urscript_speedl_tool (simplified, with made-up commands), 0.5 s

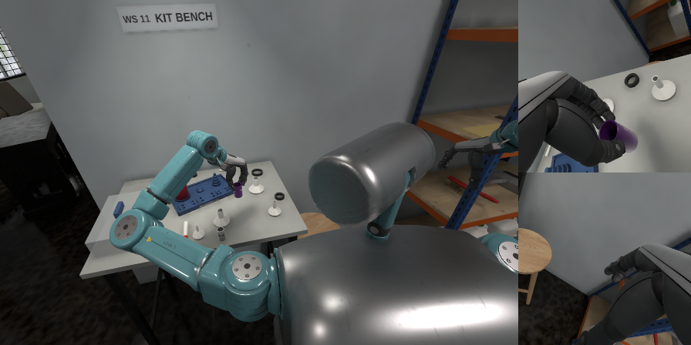R 570 393 573, 0 100 0, -7 0 100, 96, tips 15 -12 123, 21 106 124, 4 106 125. L -94 470 671, 1 100 -1, -62 0 -78, 26, tips 15 -25 124, 21 -65 125, 4 -66 125. Base. Camera 616, -2 53 85, 100 4 0

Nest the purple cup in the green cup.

right: speedl(in_tool([0.000, 0.000, 0.000, 0.00, 0.00, 0.00]), a=5)
right: rq_move(0)
right: set_thumb([0.000, 0.000, 0.000])
right: set_index([0.000, 0.000, 0.000])
right: set_middle([0.000, 0.000, 0.000])
left: speedl(in_tool([-0.188, 0.044, -0.002, -0.01, 0.00, -0.69]), a=5)
left: rq_move(226)
left: set_thumb([0.002, 0.000, -0.001])
left: set_index([0.000, 0.000, 0.000])
left: set_middle([0.000, 0.000, 0.000])
set_base([0.000, 0.000, 0.000])
